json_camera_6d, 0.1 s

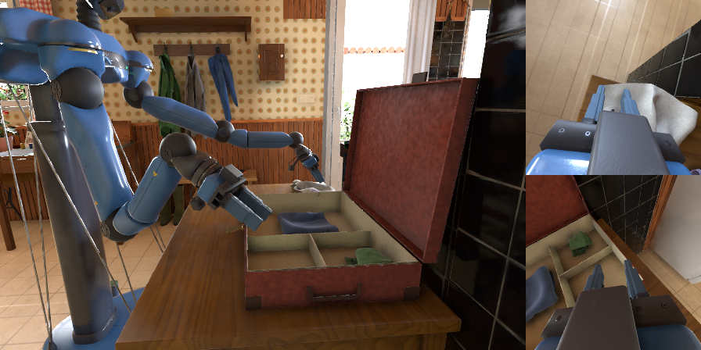R -7 84 580, 77 61 -16, -38 23 -90, 40. L 266 17 1371, 55 78 30, 19 24 -95, 32. Base. Camera 388, -2 -97 -24
{"right": {"position": [-0.007, 0.084, 0.580], "rotation": [0.513, -0.753, -0.412, -0.377, 0.234, -0.896], "gripper": 0.040}, "left": {"position": [0.266, 0.017, 1.371], "rotation": [0.812, -0.583, 0.020, 0.192, 0.235, -0.953], "gripper": 0.032}, "base": [0.000, 0.000, 0.000]}

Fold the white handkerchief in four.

{"right": {"position": [-0.007, 0.084, 0.580], "rotation": [0.513, -0.753, -0.412, -0.376, 0.234, -0.896], "gripper": 0.040}, "left": {"position": [0.271, 0.027, 1.373], "rotation": [0.808, -0.589, 0.027, 0.202, 0.233, -0.951], "gripper": 0.031}, "base": [0.000, 0.000, 0.000]}
